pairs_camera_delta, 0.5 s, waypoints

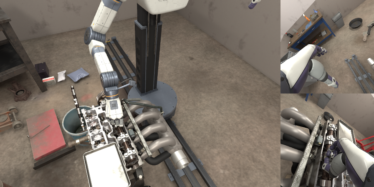R -101 140 877, 1 67 74, 20 72 -66, 0, tips 18 36 106, 19 56 108, 6 44 70, -10 40 62, -21 39 56. L 365 -230 500, 1 68 74, -44 -66 61, 96, tips 15 12 123, 21 -106 124, 4 -106 125, -13 -107 122, -28 -104 102. Base. Camera 1474, -1 -68 -74

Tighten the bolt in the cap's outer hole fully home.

R: position x=-2 y=-1 z=+1 rotation rx=+0.0 ry=+20.8 rz=+23.5 thumb thumb_x=+1 thumb_y=+15 thumb_z=-9 index index_x=+2 index_y=-16 index_z=-10 middle middle_x=+0 middle_y=+0 middle_z=-6 ring ring_x=+0 ring_y=+0 ring_z=-4 little little_x=+0 little_y=+1 little_z=-4 | L: position x=+0 y=+1 z=+1 rotation rx=-0.1 ry=+0.0 rz=+0.0 | base forward=-1 left=+0 turn_left=+0.0
